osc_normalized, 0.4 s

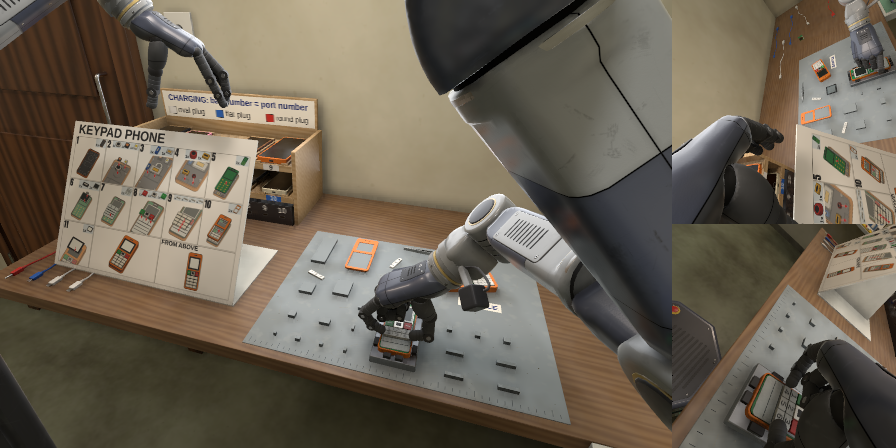R 303 -210 845, 0 0 -100, -1 100 0, 22, tips 17 21 107, 17 71 108, 6 44 65, -10 42 58, -22 41 52. L 429 195 1153, 0 0 -100, -42 91 0, 96, tips 15 12 123, 21 -106 124, 4 -106 125, -13 -107 122, -28 -104 102. Base. Camera -141 -245 1294, 83 25 -49, 29 -96 1

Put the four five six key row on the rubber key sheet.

[0.000, 0.000, 0.000, 0.000, 0.000, 0.000, 0.45, -0.005, -0.027, 0.004, -0.008, 0.034, 0.009, 0.000, 0.000, 0.000, 0.000, 0.000, 0.000, -0.003, -0.007, 0.003, 0.000, 0.000, 0.000, 0.000, 0.000, 0.000, -1.00, 0.000, 0.000, 0.000, 0.000, 0.000, 0.000, 0.000, 0.000, 0.000, 0.000, 0.000, 0.000, 0.000, 0.000, 0.000, 0.000, 0.000, 0.000]
